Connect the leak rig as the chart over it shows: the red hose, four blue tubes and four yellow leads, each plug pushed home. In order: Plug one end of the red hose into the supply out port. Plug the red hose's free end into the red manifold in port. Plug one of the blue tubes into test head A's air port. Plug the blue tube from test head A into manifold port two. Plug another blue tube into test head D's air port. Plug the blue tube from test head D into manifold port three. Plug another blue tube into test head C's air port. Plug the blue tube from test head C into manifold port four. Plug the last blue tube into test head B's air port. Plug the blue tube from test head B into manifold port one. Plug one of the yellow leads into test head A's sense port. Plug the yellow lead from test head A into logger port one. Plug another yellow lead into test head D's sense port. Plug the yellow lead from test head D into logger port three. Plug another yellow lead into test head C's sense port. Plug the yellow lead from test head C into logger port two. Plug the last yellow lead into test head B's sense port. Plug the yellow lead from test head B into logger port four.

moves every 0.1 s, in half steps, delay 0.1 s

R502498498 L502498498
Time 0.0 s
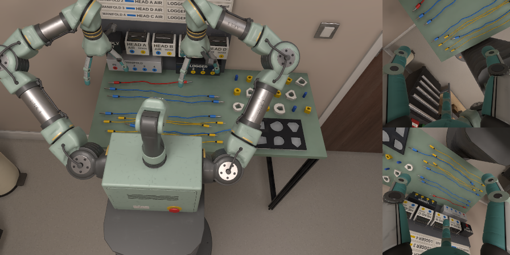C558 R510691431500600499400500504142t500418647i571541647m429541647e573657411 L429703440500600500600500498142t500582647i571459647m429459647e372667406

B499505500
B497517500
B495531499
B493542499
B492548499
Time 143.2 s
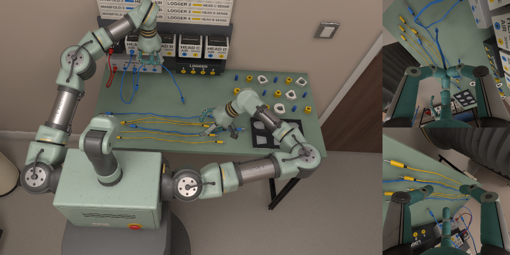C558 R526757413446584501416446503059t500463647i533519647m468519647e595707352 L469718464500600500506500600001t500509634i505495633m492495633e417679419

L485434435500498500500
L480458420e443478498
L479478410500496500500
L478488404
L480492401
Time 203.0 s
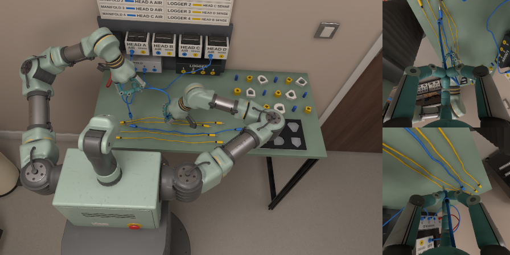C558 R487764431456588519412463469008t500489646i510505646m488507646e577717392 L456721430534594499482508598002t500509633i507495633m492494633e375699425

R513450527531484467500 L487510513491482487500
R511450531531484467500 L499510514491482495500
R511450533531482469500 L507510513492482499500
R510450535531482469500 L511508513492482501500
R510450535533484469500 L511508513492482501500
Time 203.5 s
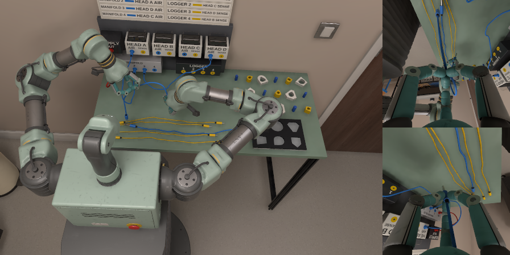C558 R490754438475590536412494452008t500489646i510505646m488507646e573707397 L454724433542591498470516594002t500509633i507495633m492494633e370706425

R510448537533484467500i482491489m518490489 L511508513492480501500
R510450537533484467500 L513510513492480501500
R508450537531484469500 L515510511492482499500
R510458537531484469500 L517508512492482499500
R510466539531484469500 L517506512494482499500
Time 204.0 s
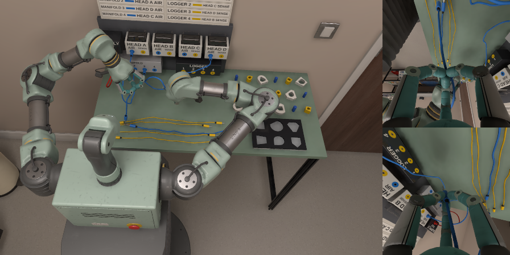C558 R493744446489584553420524444008t500489646i510505646m488507646e568699400 L456726436542591498458521588002t500509633i507495633m492494633e373708426

R514478539531484467500 L519506512494482501500
R514486541531482467500 L521508512492482501500
R516494541533482469500 L523510512492482501500
R518500540533484469500 L525510512492482501500
R518502540533484469500 L527510511492482501500
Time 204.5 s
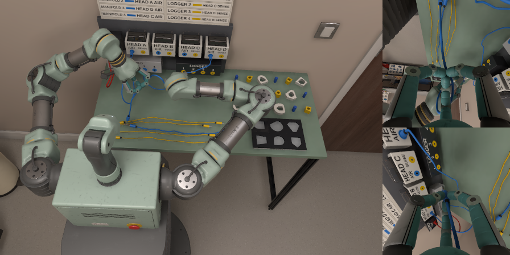C558 R497738457500569572440557445008t500489646i510505646m488507646e566699402 L461728440542591499445527579002t500509633i507495633m492494632e377710427

R518502540531484469500 L525508512492480501500
R516504543531484469500 L527508511492480499500
R516506543533484469500 L527508511492482499500
R514506543533484469500 L527508509492482499500
R513506547531484469500 L525506510492482501500
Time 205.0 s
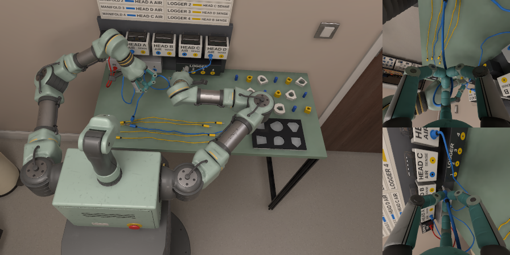C558 R501739467504550587462581455008t500489646i510505646m488507646e567709402 L467731443543590499434532569002t500509633i507495633m492494632e383712428

R509510551527486471500 L520502504492482501500
R504514558524486476500 L514498501492482501500
R498520562520488480500 L508498497492482499500
R492522563519490484500 L502498498492482499500
R492516543513494489500
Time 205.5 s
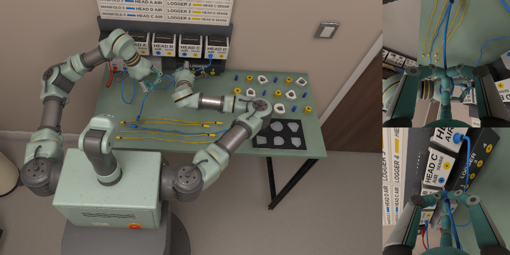C558 R503742480503531595485594470008t500489646i510505646m488507646e568716402 L472732444542591499426535557002t500509633i507495633m492494632e388712429

R494508521 L498496498498494500500
L498496496
hold
hold
R498496496
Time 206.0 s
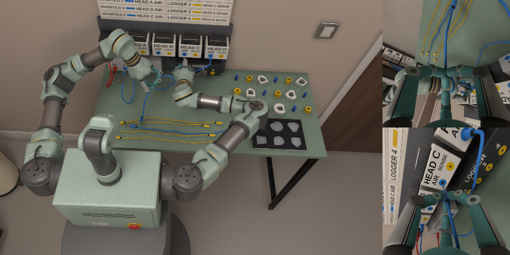C558 R503745486501526597490596475008t500489646i510505646m488507646e567719403 L472732444542591499423537552002t500509633i507495633m492494632e388713429

hold
hold
hold
hold
hold
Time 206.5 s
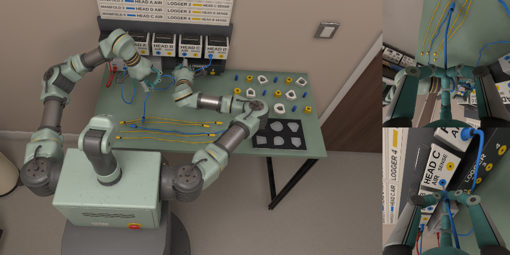C558 R503745485501526597490596475008t500489646i510505646m488507646e567719403 L472732444542591499423537552002t500509633i507495633m492494632e388713429

hold
hold
R496496496
hold
Ri482492489
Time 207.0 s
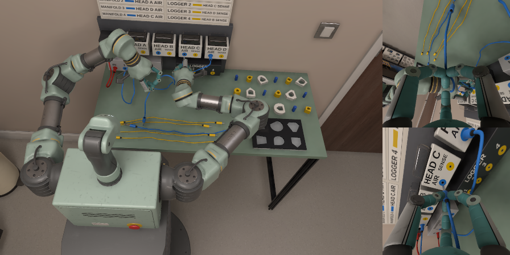C558 R503745485501526597490596475008t500489646i510505646m488507646e567719403 L472732444542591499423537552002t500509633i506495633m492494632e388713429

R498496498
hold
hold
hold
hold
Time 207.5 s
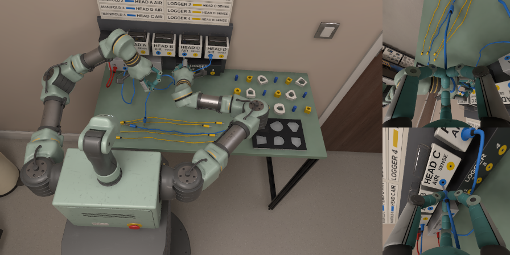C558 R502744485501526597490596475008t500489646i510506646m488507646e567719403 L472732444542591499423537552002t500509633i506495633m492494632e388713429

hold
R497502510506500499500 L499498510
R498508524512500499500 L498498520
R499510526512498499500 L498498524
R498504522 L500496518
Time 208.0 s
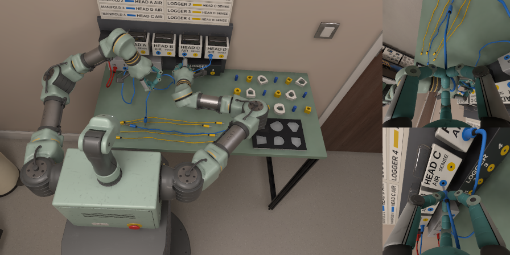C558 R503745487501524597490597476008t500489646i510506646m488507646e566720403 L472732445542591499423537552002t500509633i506495633m492494632e389712429

R500498516 L499496512
R497496512 L499496508
L499498506
L498498502
R498496498
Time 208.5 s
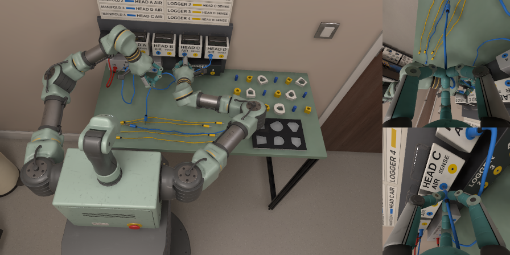C558 R503746492501520598490598480008t500489646i510506646m488507646e565722404 L472732449542591499423537552002t500509633i506495633m492494632e390711429

R498496498
hold
hold
hold
hold
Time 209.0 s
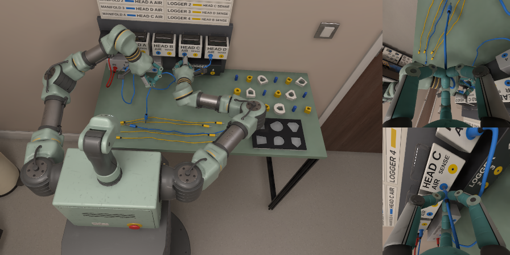C558 R503746492501520598490598480008t500489646i510506646m488507646e565722404 L472732450542591499423537552002t500509633i506495633m492494632e390711429

hold
hold
hold
hold
hold
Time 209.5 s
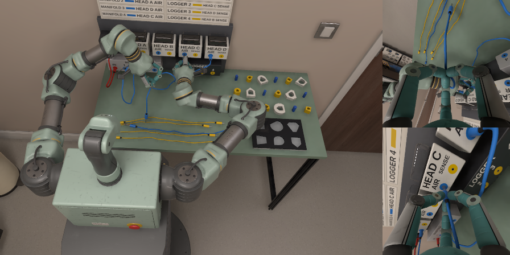C558 R503746492501520598490598480008t500489646i510506646m488507646e565722404 L472732450542591499423537552002t500509633i506495633m492494632e390711429

R499496508 L497498508
R498496520t499519488i476487482m526486481 L498496518t500492494i491506492m508506493
R499496530t499521486i473486480m529485479 L497498526t500487490i485510486m514509487
R499496532t499521486i473485479m529485478 L497498526t500484488i482512482m518511483
R499496532t499521487e481488516 L499500528
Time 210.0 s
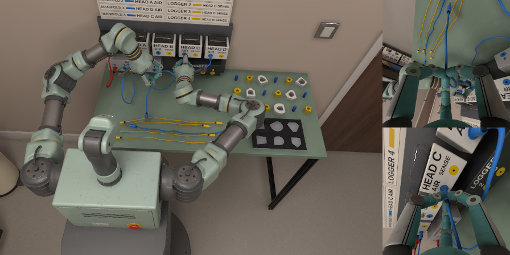C558 R503746494501520598491598480007t500490645i509506646m488507646e564721405 L472732452542591499423537552001t500509633i506495633m492494632e390711429

R499496534t499520488m529484478e481488516 L501498526
Rt499519488m528484479e483492514 L500498520t500484487
hold
Rt500520488i473483478m527483479 L498498500
R497498508 L497500494i482513481
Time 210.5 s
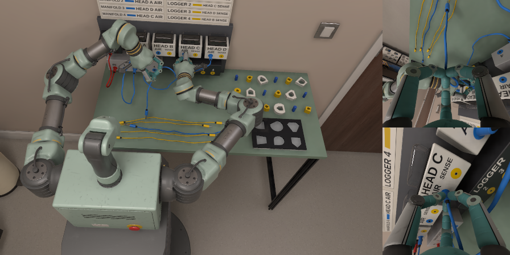C558 R503746498500520598490598480007t500491644i509506645m489508645e562720406 L473732457542591499423537552000t500508633i506495632m492495632e392709429

R496498502 L497500488
R498498496 L496498484
R498498496
R496498496
hold
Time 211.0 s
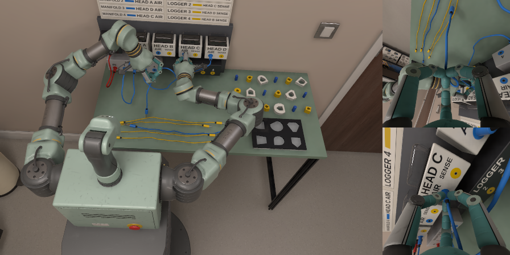C558 R503746498501520598491598480007t500490645i509505645m488507645e563720406 L473732455542591499423537552000t500508633i506495632m492495632e391710429

hold
hold
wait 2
L498498496
hold
hold
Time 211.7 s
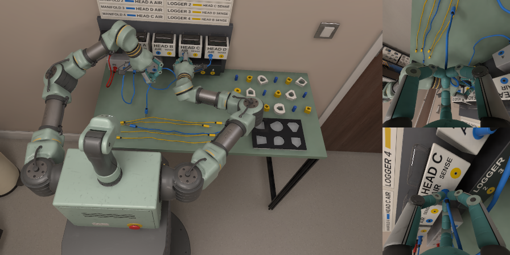C558 R503746498501520598491598481007t500490645i510505646m488507645e563720406 L473732455542591499423537552000t500508633i506495632m493495632e391710429

Rt500521486i473485478 L498498496
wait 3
Rt500511494i485492491m515492491
Rt500500501i499500500m501500500
Rt500499500i501501500m499501500
Rt500498500i502501500m498501500
Rt500497499i502501499m497501499
Rt500491500i508504500m493504500
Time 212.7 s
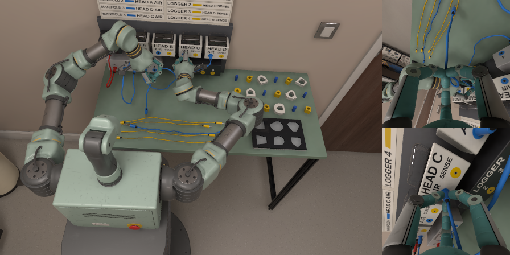C558 R503746498501520598490598480012t500487646i512507646m486508646e563720406 L473732455542591499423537552000t500508633i506495632m493495632e391710429

Rt500486500i512507500m492505500
Rt500489501i509506501m493504501
Rt500495501
hold
hold
